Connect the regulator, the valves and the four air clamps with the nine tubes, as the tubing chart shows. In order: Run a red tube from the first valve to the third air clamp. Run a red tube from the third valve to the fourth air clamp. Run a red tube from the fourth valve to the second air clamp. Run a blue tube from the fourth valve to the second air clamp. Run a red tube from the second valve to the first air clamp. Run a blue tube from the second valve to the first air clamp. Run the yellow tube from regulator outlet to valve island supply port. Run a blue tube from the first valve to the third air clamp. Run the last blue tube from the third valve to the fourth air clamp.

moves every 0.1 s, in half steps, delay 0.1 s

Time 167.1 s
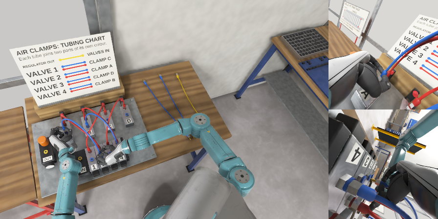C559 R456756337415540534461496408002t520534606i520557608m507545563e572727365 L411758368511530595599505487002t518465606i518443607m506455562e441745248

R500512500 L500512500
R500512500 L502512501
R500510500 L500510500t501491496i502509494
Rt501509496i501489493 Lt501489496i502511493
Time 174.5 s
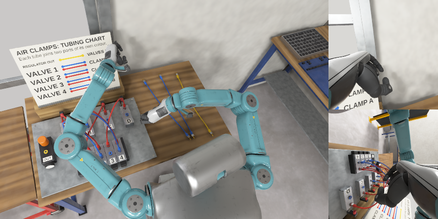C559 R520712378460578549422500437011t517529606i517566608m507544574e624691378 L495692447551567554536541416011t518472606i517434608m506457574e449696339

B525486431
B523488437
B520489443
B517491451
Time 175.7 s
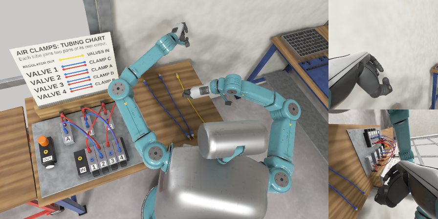C559 R559712403476578558407500463011t517529606i517566608m507544574e659691372 L556691475564567537510541409011t518472606i517434608m506457574e481696385

hold
hold
R513520496489500495500 L502526501503508513500
R529540492479498489500 L504554500507518526500
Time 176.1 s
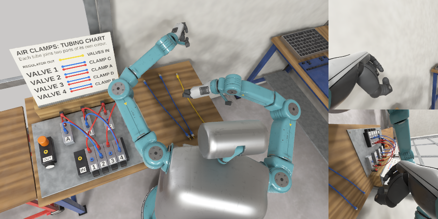C559 R561715402478581554407500463011t517529606i517566608m507544574e660692372 L556695475561570536504543410011t518472606i517434608m506457574e481697386

R534550491473498486500 L505568503508522533500
R534550491472498488500 L504568502508520533500
R534548491472500488500 L505566498508520533500
R534550491473500486500 L507566499508520533500
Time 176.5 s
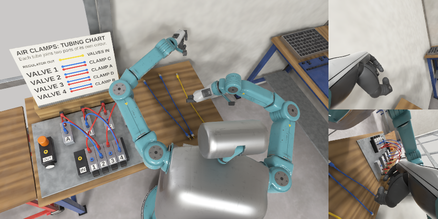C559 R568724400485591539408501462011t517529606i517566608m507544574e662697372 L557708475550580532482546413011t518472606i517434608m506457574e481700386

R532550490473498486500 L506566501506522532500
R531550491473498486500 L504566500506522532500e509506505
R533550492473498486500 L504568500508520533500
R534550491473498486500 L507566499508520533500
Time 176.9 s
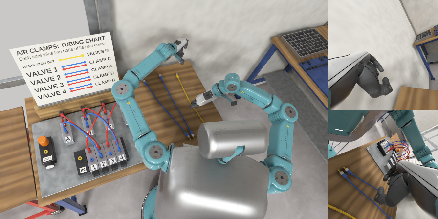C559 R576736396495598518409502460011t517529606i517566608m507544574e663702372 L557724475532590531455543421011t518472606i517434608m506457574e483702388

R534552491473500486500 L507568499508522533500
R531552491473500486500 L506566501508522533500
R531550491473498486500 L505568498509520531500
R532550490473498486500 L505568498509520531500
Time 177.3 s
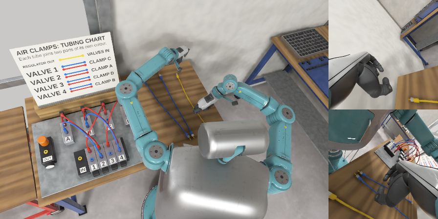C559 R584747394504600498409503458011t517529606i517566608m507544574e663707372 L558739475515593532435534432011t518472606i517434608m506457574e487706390

R534552491473498486500 L505568498508520533500e521508511
R532552490473498486500 L507568499506520532500
R531552491473498486500 L507566499506520532500
R531552491473500486500 L505570498508520533500
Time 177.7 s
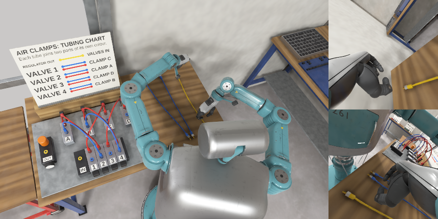C559 R590757391513597481410503457011t517529606i517566608m507544574e661713373 L559752475500594535421521443011t518472606i517434608m506457574e492708392

R532552490475500487500 L505568498508520533500
R534554491475498487500 L505570498508522533500
R534554491473498486500 L508568497509522531500
R529550492475498487500 L505566498507518530500e529512506
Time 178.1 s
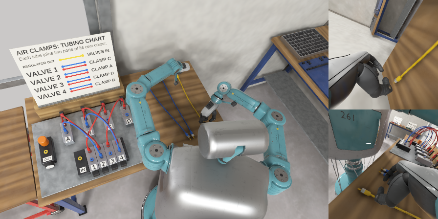C559 R599769388523589460411503455011t517529606i517566608m507544574e659720373 L559768475482588543409501459011t518472606i517434608m506457574e497713393

R519532494484498492500 L503540499503512520500
hold
hold
hold
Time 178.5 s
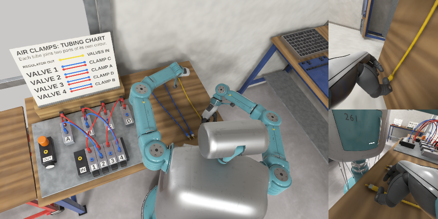C559 R600772387525586457411503454011t517529606i517566608m507544574e657722373 L559771475478587545407496462011t518472606i517434608m506457574e500713394

hold
L500500500
hold
R497500501 L498502499
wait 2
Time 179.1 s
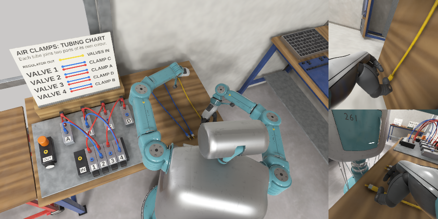C559 R600772388525586457411503454011t517529606i517566608m507544574e657722373 L559772475478587545407496462011t518472606i517434608m506457574e500714394

hold
R510520485 L496518516502498501500
R519538472 L492536532
R520544474501500498500 L496542529
R512534486 L497534519
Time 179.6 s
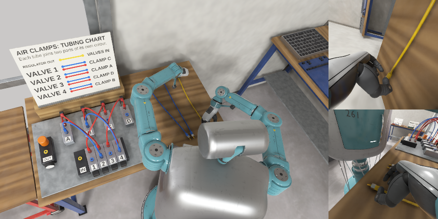C559 R603777384526586457411503454011t517529606i517566608m507544574e661725371 L558776479477586545408496461011t518472606i517434608m506457574e505718395

R504522493 L497522510
R501516498t500502500i500497500 L501514503t500497500i501503500
R500510500t500505500i500495500 L500508500t500495500i501506500
R502508501 L500508500
